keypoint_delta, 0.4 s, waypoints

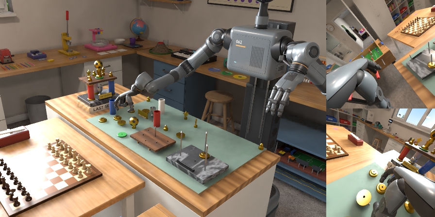R -211 719 1583, -10 96 -24, -88 3 47, 35, tips 17 11 113, 27 82 115, 6 44 75, -13 41 66. L 447 445 1047, 0 100 0, 73 0 68, 96, tips 17 13 122, 29 -106 123, 6 -107 125, -18 -107 121. Base. Camera 799, 1 40 91, 100 -2 0

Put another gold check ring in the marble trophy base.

R468537533477500499497500513t500500500i500500500m500500499r500500500 L500500500 B500500500
